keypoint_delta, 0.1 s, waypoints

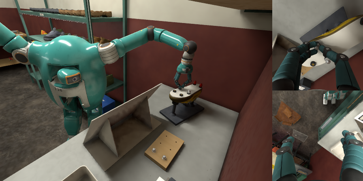R -672 132 438, 0 100 0, 100 0 7, 126, tips 0 -75 146, 12 74 147, -12 74 147. L 298 401 756, 0 100 0, 100 0 -5, 3, tips 0 12 144, 12 -9 145, -12 -7 144. Base. Camera 600, 2 51 86, 100 -4 0

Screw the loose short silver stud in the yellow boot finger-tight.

R499499500500501501500501501 L499499500489500490507500512t500480489i500513493m500511494 B500500500
